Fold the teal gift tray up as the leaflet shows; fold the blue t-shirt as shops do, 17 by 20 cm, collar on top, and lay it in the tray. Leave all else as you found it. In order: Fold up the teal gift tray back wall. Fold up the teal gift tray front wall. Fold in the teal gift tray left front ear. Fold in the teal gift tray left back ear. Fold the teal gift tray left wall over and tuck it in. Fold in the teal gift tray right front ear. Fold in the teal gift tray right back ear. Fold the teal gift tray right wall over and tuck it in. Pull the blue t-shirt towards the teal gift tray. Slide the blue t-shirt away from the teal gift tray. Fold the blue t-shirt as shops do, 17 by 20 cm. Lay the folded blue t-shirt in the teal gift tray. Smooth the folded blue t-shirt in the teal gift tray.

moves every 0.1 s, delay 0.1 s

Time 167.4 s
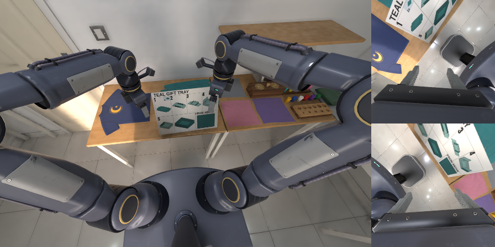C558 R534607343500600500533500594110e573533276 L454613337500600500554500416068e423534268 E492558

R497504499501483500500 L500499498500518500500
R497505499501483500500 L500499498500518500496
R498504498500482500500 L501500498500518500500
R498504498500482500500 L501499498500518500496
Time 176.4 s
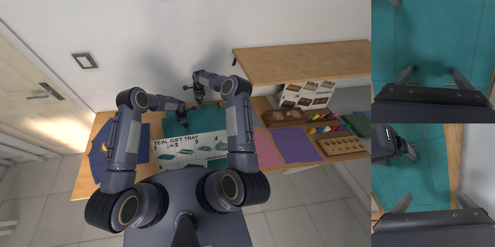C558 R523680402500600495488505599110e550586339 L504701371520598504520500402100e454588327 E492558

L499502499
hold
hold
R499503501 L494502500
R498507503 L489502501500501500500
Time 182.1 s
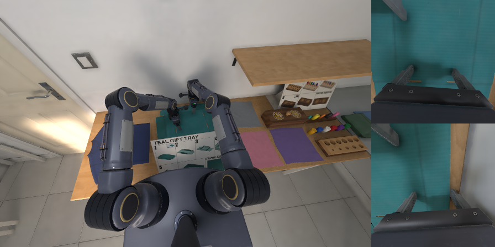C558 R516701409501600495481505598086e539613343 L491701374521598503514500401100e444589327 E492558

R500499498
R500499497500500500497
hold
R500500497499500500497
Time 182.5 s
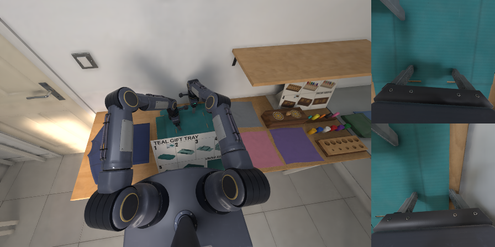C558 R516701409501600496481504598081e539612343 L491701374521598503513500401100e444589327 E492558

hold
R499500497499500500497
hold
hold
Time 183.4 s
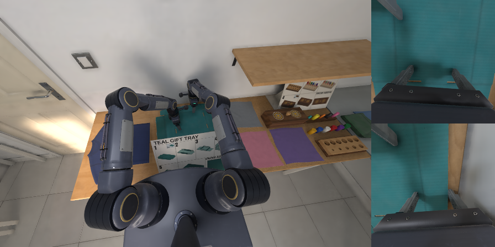C558 R516701410501600496481504598076e539612343 L491701374520598502513500401100e444589327 E492558

R499496495
R499495495
R499494495499499500508
R499494497500499500497 L499506500
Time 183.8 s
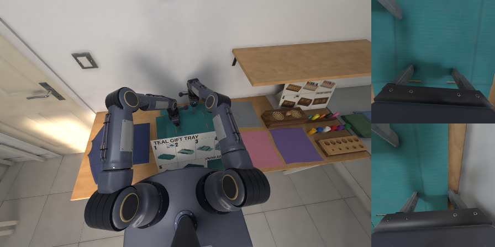C558 R516700409501600495481505598074e539610343 L491701374520598503513500401100e444590328 E492558

R500493498
R501493498
R501493497500500500508
R501493497500500500497
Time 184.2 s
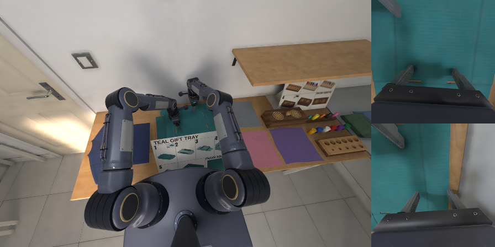C558 R516697408501600495481505598071e540607343 L491701374521598503513500401100e444590328 E492558

R501493497
hold
R500498499500500500496
hold
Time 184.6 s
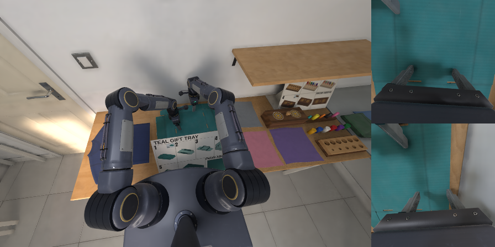C558 R516695408501600495481505598067e541605343 L491701374521598503513500401100e444590328 E492558

hold
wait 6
R496502498500501500513
R491505497500501500527
R487506497
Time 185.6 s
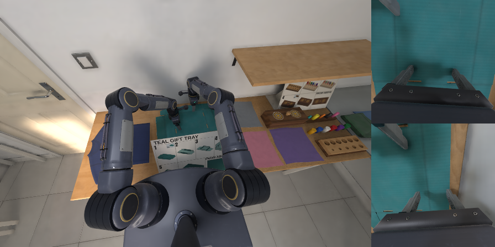C558 R515696407501600495482505598067e540605343 L491701374521598503513500401100e444590328 E492558

R487506497501501500540
R488506497501501501530
R489506497
R493505498
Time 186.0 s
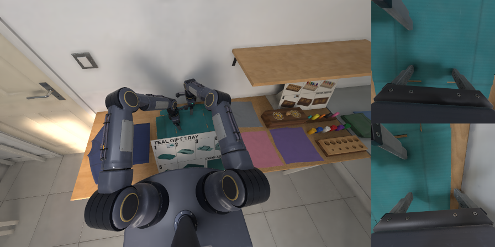C558 R510699406500600496483504598108e537607343 L491701374521598503513500401100e444590328 E492558

R498505498
R501506498
R500507498
hold
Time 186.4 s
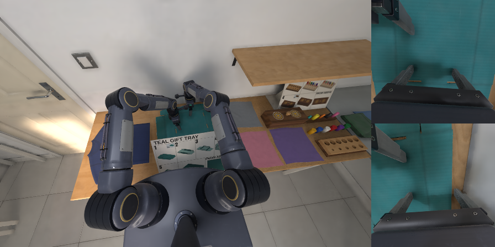C558 R509702406500600496483504598107e536609343 L491701374521598503513500401100e444590328 E492558

R500501499
hold
hold
R500501499499500500497
hold
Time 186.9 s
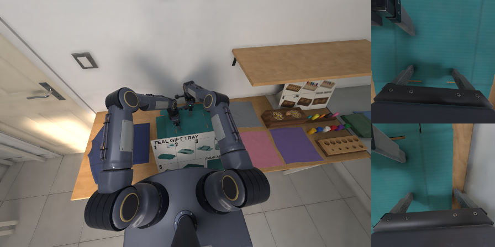C558 R509702406500600496483504598107e536609343 L491701374521598503513500401100e444590328 E492558

hold
R500501499500500500496
R500501499500500499508
R500501498499500499497
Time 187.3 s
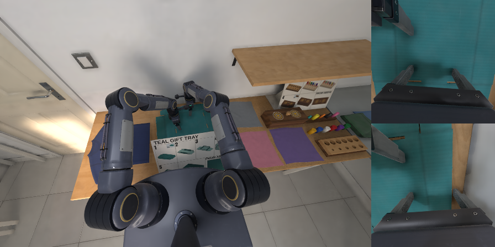C558 R509702406501600497483503598103e536609343 L491701374521598503513500401100e444590328 E492558

R500501498499500500500
hold
R500501499499500500508
R500501498499500500497
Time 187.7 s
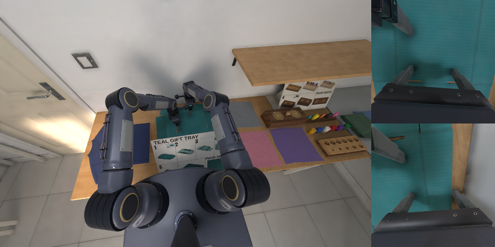C558 R509702406501600496483504598099e536609343 L491701374521598503513500401100e444590328 E492558

hold
hold
hold
R501501498499500500497
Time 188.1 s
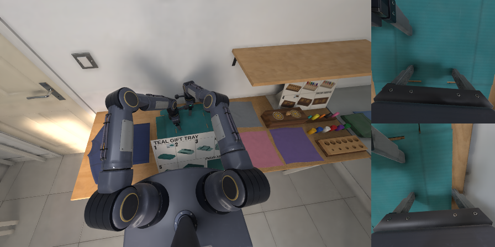C558 R509702406500600497483503598096e536609343 L491701374521598503513500401100e444590328 E492558

hold
R501500497499500499497
hold
R501500497499500500497
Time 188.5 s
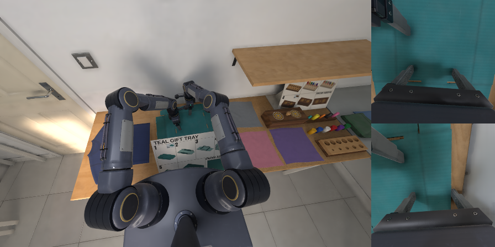C558 R509702406501600497483503598091e536609343 L491701374521598503513500401100e444590328 E492558

hold
hold
R501500496499500499497
hold
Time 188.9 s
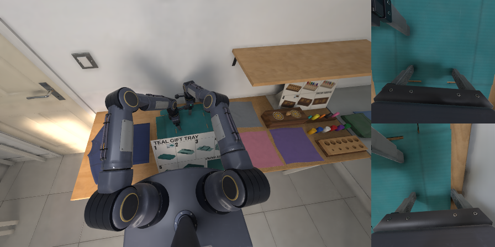C558 R509702407500600497483503598088e536610343 L491701374521598503513500401100e444590328 E492558

hold
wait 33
R501498495
R501495495
R501493495
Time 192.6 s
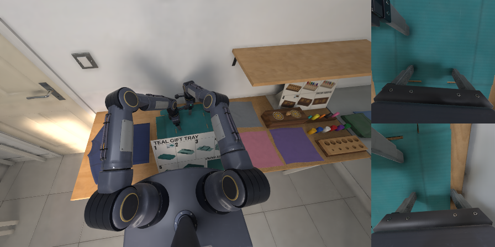C558 R509701406501600497483503598088e536608342 L491701374521598502513500401100e444589327 E492558

R501492495
R501494495
hold
hold
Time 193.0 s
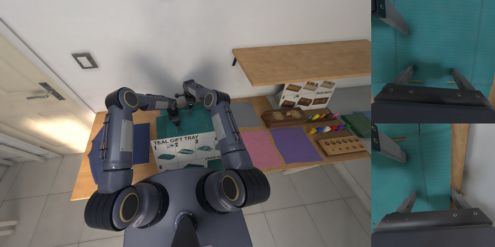C558 R509699406501600497483503598088e537607342 L491701374521598502512500401100e444590327 E492558

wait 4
R500495494
R501491493
R501489493
R500489493
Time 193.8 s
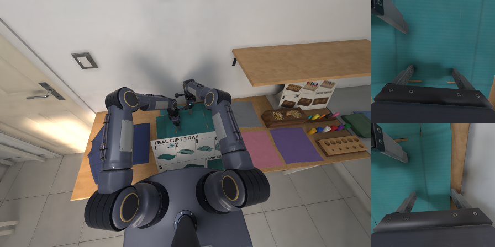C558 R510697405501600497483503599088e538603342 L491701374521598502512500401100e444590327 E492558

R499488492
R499488491
R499489490
R500490489
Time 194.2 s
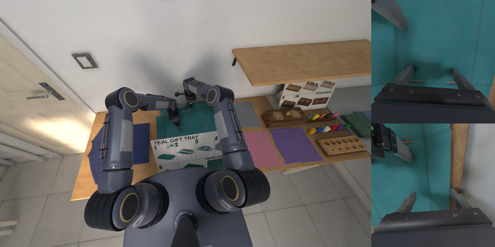C558 R510693404501600497483503599088e539598342 L491701374521598502512500401100e444590327 E492558

R500490489
R501490488
R501491488
R501492491499500501497
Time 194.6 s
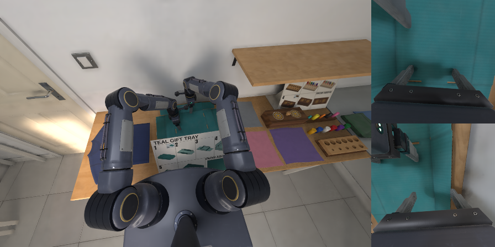C558 R510689400501600496483504598086e541592341 L491701374521598502512500401100e444590328 E492558

R501496495
R501498498500500500500
R500500499500500499508
R499499499500500500497
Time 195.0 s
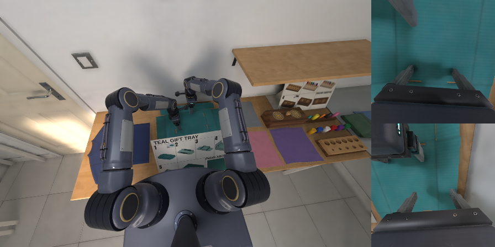C558 R510688398501600496483504598083e542590341 L491701374521598502512500401100e444590328 E492558

hold
hold
R500500499500500500497
hold
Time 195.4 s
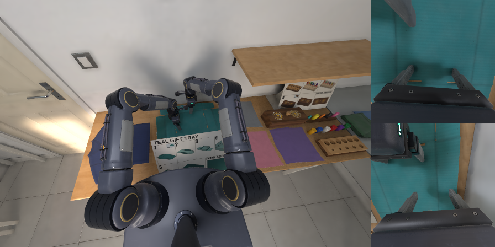C558 R510688398500600496483504598077e542590341 L491701374521598502512500401100e444590328 E492558

R500500500500500500497
hold
R500499499500500500497
R500499499
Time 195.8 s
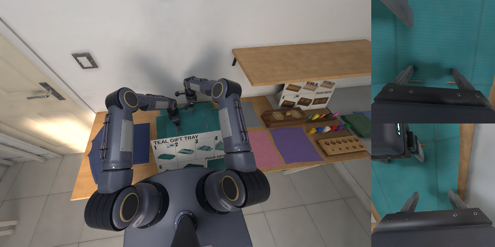C558 R510688398500600496483504598071e542590341 L491701374521598502512500401100e444590328 E492558

R500500500500500499509 L499506500500498500487
R501502504
R501504508500500500519 L499506500500499500474
R501505511
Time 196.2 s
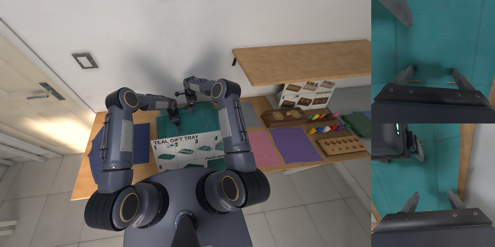C558 R511689400501600495483505598071e541593341 L491701375521598503513500401087e444590328 E492558

R501505511501501500528 L499506498500499500480
R501504511
R501506511500501500500
R500511509
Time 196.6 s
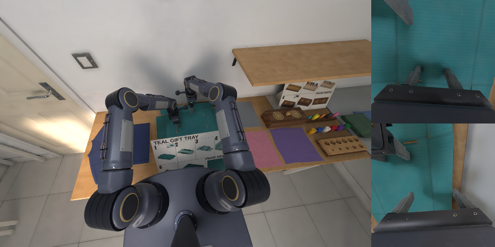C558 R511691405501600496484504599100e539600342 L491701375521598503513500401062e444590328 E492558

R499515506
R499515503
R499512500
R500510499
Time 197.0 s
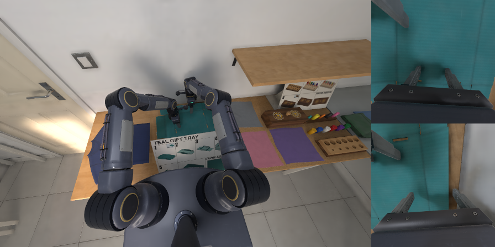C558 R511697407501600495484505599100e537607343 L491701374521598503513500401062e444590327 E492558

R501509499
R501507496
R501502494
R501497494
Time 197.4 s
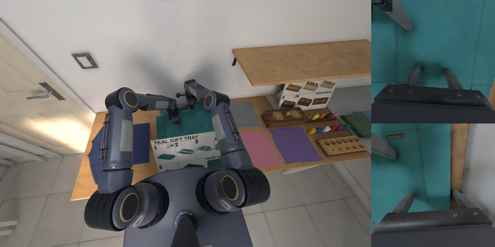C558 R511701406501600495484505599100e538608343 L491701374521598503513500401062e444590328 E492558

R501494494
R500491494
R500489494
R501488493
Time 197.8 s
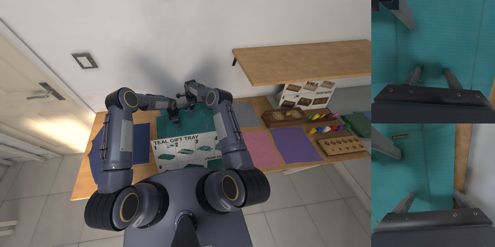C558 R511698404501600496485504599100e539602342 L491701374521598503513500401062e444590328 E492558

R501488491
R501488490
R502490488
R502490486
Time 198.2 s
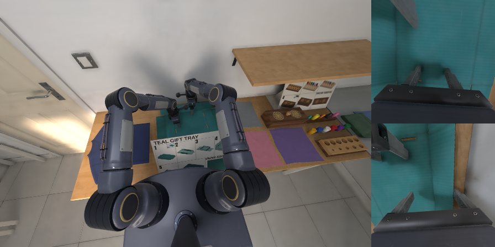C558 R512693401501600496485504599101e542595341 L491701374521598503513500401062e444590327 E492558

R502491484
R502494483
R502498482
R502500481
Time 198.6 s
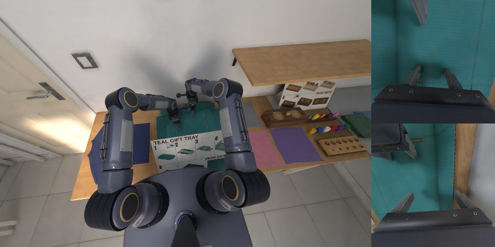C558 R513690397500600497485503599102e544588340 L491701374521598503513500401061e444590327 E492558

R502502481
R502503485
R502504487
R502504488
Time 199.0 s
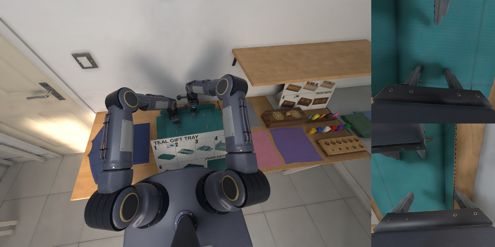C558 R513690391500600497485503599101e546584339 L491701374521598503513500401061e444590328 E492558

R502503489
R501503489
R501503489
Re503503501
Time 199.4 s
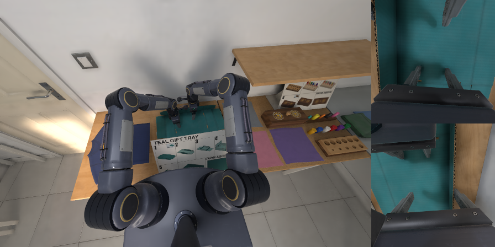C558 R514691388500600497485503599101e546582338 L491701374521598503513500401061e443590328 E492558

hold
R500502496
hold
R500502497
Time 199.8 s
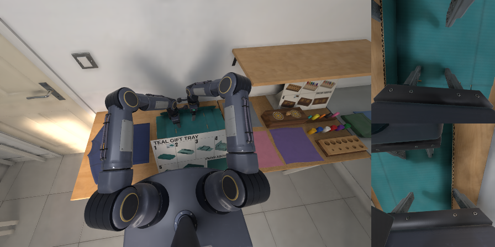C558 R514691387500600497485503599101e547582338 L491701374521598503513500401061e443590328 E492558

R499502505
R498502512
R497502516
R496502517
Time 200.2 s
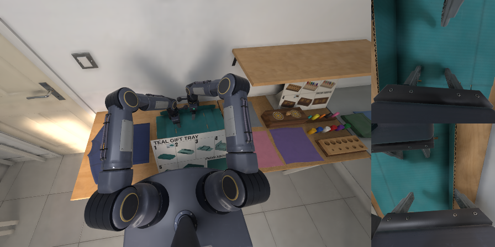C558 R514691391501600496484504599100e546586339 L491701374521598503513500401061e444590328 E492558

R496500518
R497498517
R498497511
R499499504
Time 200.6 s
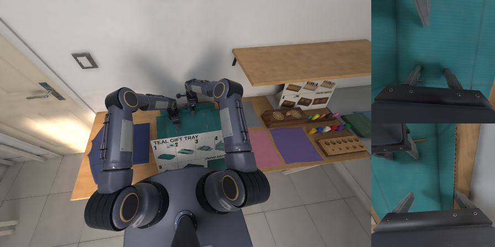C558 R512691398501600495485505599100e543592341 L491701374521598503513500401061e444590328 E492558

hold
hold
R503497493
R506495488
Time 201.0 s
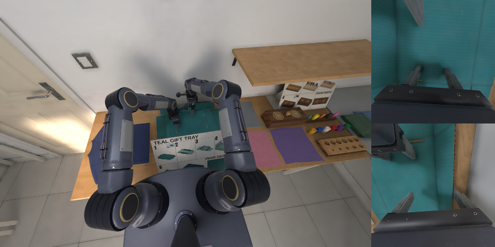C558 R512691399501600496484504599100e543592341 L491701374521598503513500401061e444590328 E492558

R507494484
R506496483
R505498484
R504500486
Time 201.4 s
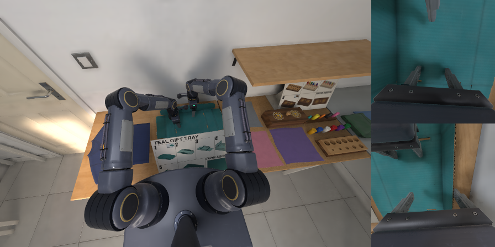C558 R514689393500600496484504599101e547585339 L491701374521598503513500401061e444590328 E492558

R503501487
R502502488
R502503488
R501504488
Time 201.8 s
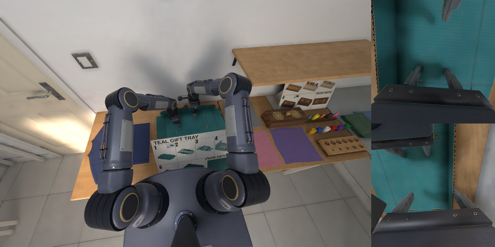C558 R515689389500600497484503599101e548582338 L491701374521598503513500401061e444590328 E492558

R501505488
R501506488
hold
R500503495
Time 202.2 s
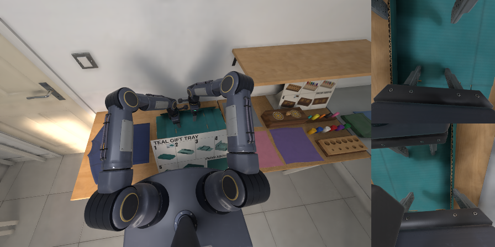C558 R516691385500600497485503599101e548580337 L491701375521598503513500401061e443590328 E492558

R500502497
hold
L500506499500499500484
hold
R500502497 L500506499500499500469
